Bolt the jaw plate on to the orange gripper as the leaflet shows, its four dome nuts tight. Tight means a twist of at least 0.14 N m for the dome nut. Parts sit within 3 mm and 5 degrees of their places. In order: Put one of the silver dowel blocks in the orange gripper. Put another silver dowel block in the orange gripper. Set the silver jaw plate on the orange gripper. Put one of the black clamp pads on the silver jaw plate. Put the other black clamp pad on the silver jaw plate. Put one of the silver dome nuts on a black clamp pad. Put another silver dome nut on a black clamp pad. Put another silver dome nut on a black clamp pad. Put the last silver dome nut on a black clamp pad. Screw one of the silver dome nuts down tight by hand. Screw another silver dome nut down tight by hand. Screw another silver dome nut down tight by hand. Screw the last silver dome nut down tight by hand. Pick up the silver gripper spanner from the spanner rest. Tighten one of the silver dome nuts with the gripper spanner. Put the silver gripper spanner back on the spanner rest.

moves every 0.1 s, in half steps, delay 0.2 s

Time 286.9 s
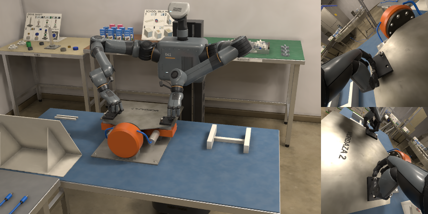C524 R437711705500600500572500431003t517531607i525556609m506544567r487542559e405645806 L512714687500600500516500599002t517468607i525443609m506456567r487459560e600629715

Rm500500501 Lm500500501
Rt501502500
hold
hold
R499502502
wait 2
R497502501501532503500 L498500499500542500500
R495502501501564503500 L497500498500584500500e559504522
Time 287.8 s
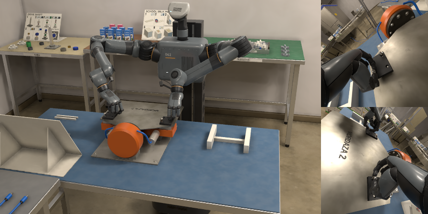C524 R437711706500600500572500431003t517531607i525557609m506544568r487542560e405645806 L512714687500600500516500599002t517468608i525443609m506456568r487459561e600629715

R495502501499578502500 L501500498500602500500
R497502501497574501500i500496499 L499502497500600500500
R497502501497560501500m500500499 L498502499500580500500e516480517
R497502501497544501500 L498502499500556500500e490464513
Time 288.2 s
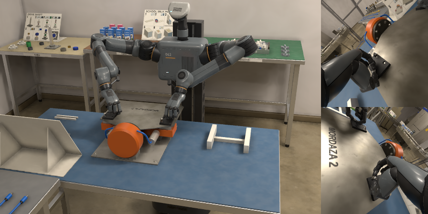C524 R436711706499600501543501410003t517531607i525557609m506544568r487542560e405643811 L512714687500600500560499580003t517468608i525442609m506456568r487459561e609629718

R497502501500536500500t502503499r500500499 L498502499500546500500t500498499i500504499
R499502502500534500500 L499500497500546500500t500497499m500500499
R499502502499542502500 L499500497500536500500r500500499
R499502502499558502500 L499500497500518500500
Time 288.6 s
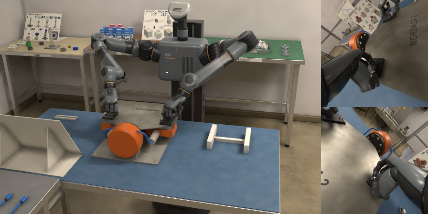C524 R436711706500600500508500400003t516531607i525557609m506544568r487542560e405643814 L511714687500600500590499543002t518468607i525443609m506456568r487459561e609623721

R501502503499558502500 L500500500500506500500
R502502501499532502500 Lt500498499i500502499
R500502500500510500500
Lr500500501
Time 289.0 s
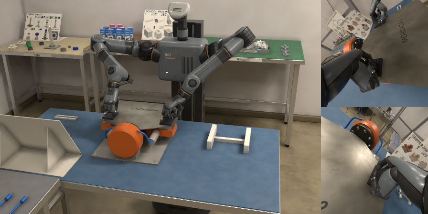C524 R435711706500600500472500404002t517531607i525556609m506544567r487542559e405645812 L511714687500600500596500528002t517468607i525444609m506456568r487459560e605619722

Lm500500501
hold
hold
R500502500500514500500 L499502497498518499500e507516492
R500502500500528500500 L499502497498536499500
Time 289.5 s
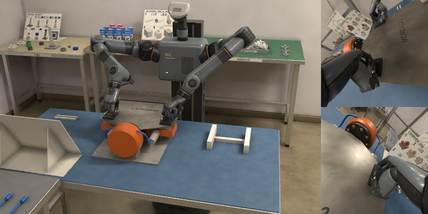C524 R435711706500600500468500405002t517531607i525556609m506544567r487542559e405646811 L511714687500600500596500528002t517469607i525444609m506456568r487459561e605619722

R502502501500532500500i500498499 L500502500500542500500e527566479
R502500501501532503500 L500502500502544501500e525576478
R501500503501544503500e502508466 L500502500501558498500e508578475
R499500502499560502500 L500502500501580498500t499497499
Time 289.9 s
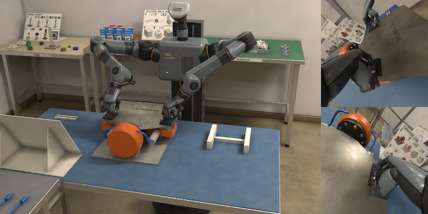C524 R435711707500600499453500412002t517531607i525556609m506544567r487542559e404647809 L511714687500600499600500508003t518469607i525444609m506456568r487459561e608627719

R499500502499568502500 L499502502501592498500
R502500501501570503500 L499502502503594499500m500500499
R503500499502570501500 L501502503503568499500i500504498r500500499e452530478
R504500498499570502500i500498499 L499502502502532501500t501496499
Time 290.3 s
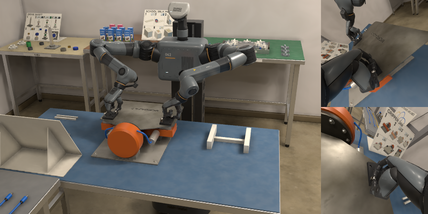C524 R435711708500600499422500437002t517531607i525556609m506544567r487542559e405650800 L511714687500600499589499455003t517469607i525443609m506456568r487459561e606642713

R504498498501550503500 Lt501497500
R504498498501522503500t504503499e507500476 Li500502499
R500500496 Lr500500501
Lm500500501
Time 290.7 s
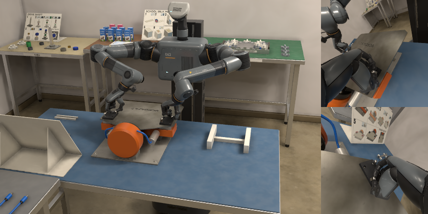C524 R435712709500600500402500478002t516531607i525555608m506544567r487542559e407654788 L511714688499600500572500430002t517469607i525444609m506456568r487459560e600646710

hold
hold
R500494496t501502500i500499500 L500498500t500498499i500502499
R500492496t500501500 L500494500t500499500i500501500
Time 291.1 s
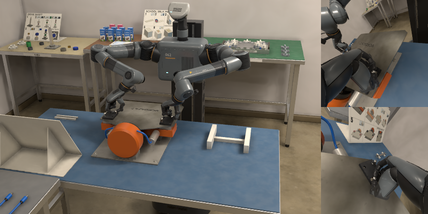C524 R435712708499600500402499481002t517531607i525555608m506544567r487542559e408653787 L511714688500600500572500430002t517468608i525444609m506456568r487459561e600646711

R499492497t500499500i500501500 Lt500501500i500499500
R499494497501494498500t500499499 L500496500500492500500t500502500i500498500
R499498497501466498500t500498500i500503500 L499496497500460500500t500503500i500498500e528478512
R499500497499436497500t500497500i500503500 L500498496500424500500t500503500i500497500
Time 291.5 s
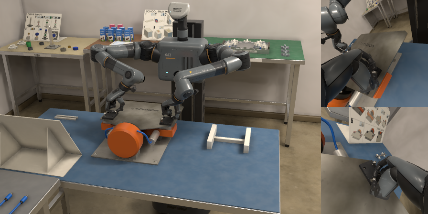C524 R435711708499600500402499480003t517530608i525556609m506544567r487542559e408653787 L511713688500600500572500431003t516469608i525443609m506456568r487459561e600646711

R497500501499424497500t500496500i500504500 L504498498500408500500i501495500m500500502r500501502
R500500500499422497500 L504500500499408502500t501500500i501495500e540442534
R501500498500432500500t501500500i501504500m500500503r500499503 L503500499499422502500m500500503r500500503
R499500497500444500500t501503500m500500505r500499505 L500498500499436502500i500499500m500500504r500500503e502436524
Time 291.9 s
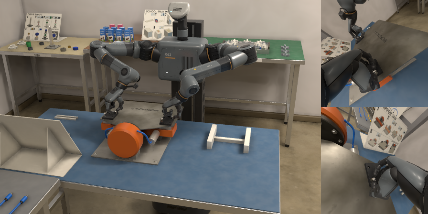C524 R435710707500600500420500439009t516526607i525560609m506544567r487542559e405650797 L511713687501600500598499478009t516472608i525438609m506456570r487459562e609640715

R499502497499450497500m500500506r500499505 L500500500499444502500r500500503
R499500497499452497500i500501500r500500504 L502500501499446502500e503476514
R501500498499450497500t500501500 L502500504502442501500m500500501r500500502e524526503
R501500498499446497500m500500501 L503500499502436501500m500500501r500500501e532554494
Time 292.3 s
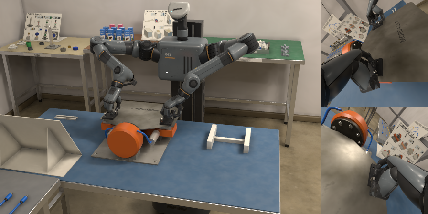C524 R435711707500600500452500412009t517528607i525563609m506543573r487540565e405646807 L511713686501600500597499525009t517472608i525436609m506456574r487460565e610627720

R501500498501440498500r500500501 L505500496499428502500
R502500497501430498500 L504500498499416502500
R502500497499422497500 L499498502499408502500
R498500499501422498500 L499498502499408502500e450506474
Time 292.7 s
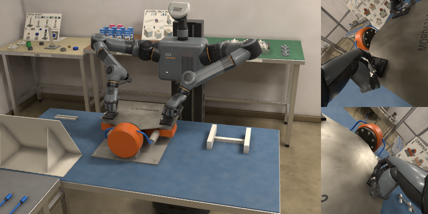C524 R436710706499600501492501400008t517528607i525563609m506543574r487541566e405644813 L512713687501600501573499568009t517471608i525436609m506456575r487460566e615634719

R500500500501422498500 L500500500500414500500
R505500499501420498500 L502502501498446499500
R507498497501422498500
R507498500501448498500
